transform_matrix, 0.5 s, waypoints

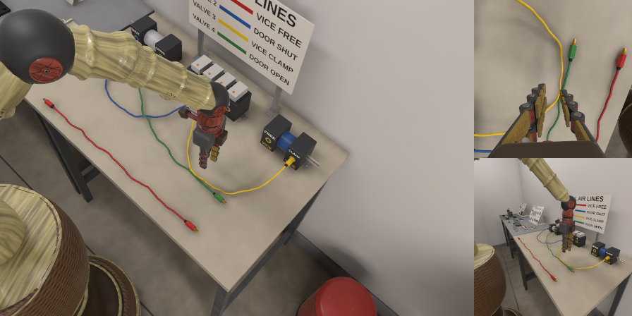R 443 -414 100, 0 1 -100, -98 21 0, 25. Base. Camera -144 -573 1115, 52 6 -85, 28 -95 10
matrix: -0.213 -0.977 0.004 0.443 -0.977 0.213 0.008 -0.414 -0.009 -0.003 -1.000 0.100; gripper: 0.025
base: 0.000 0.000 0.000

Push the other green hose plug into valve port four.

matrix: -0.419 -0.908 0.001 0.382 -0.908 0.419 0.004 -0.471 -0.004 0.001 -1.000 0.081
